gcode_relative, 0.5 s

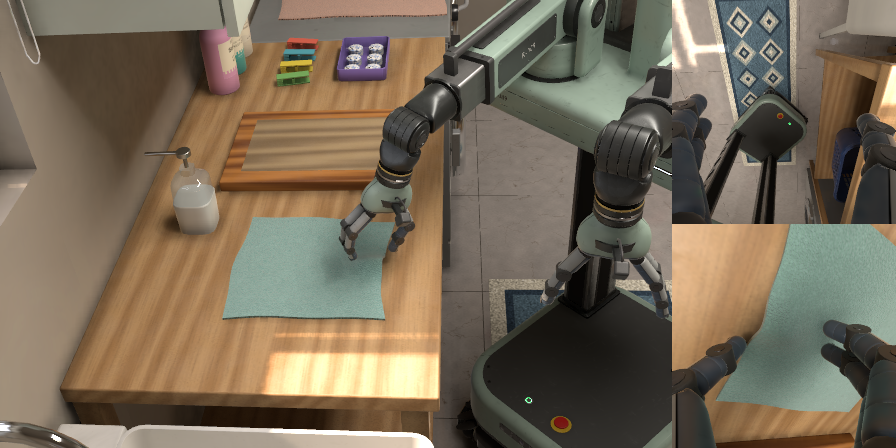R 584 -125 54, 24 -15 -96, 92 -28 28, 67, tips 0 -43 146, 12 42 147, -12 41 146. L 541 323 206, 0 0 -100, 64 -77 0, 126, tips 0 75 145, 12 -74 147, -12 -74 147. Camera 1302 800 1051, -45 -64 -62, -77 63 -9

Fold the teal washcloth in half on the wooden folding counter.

T1 G91 G1 X-0.2 Y-0.2 Z-11.7 A1.0 B-5.2 C-18.0 S66.6
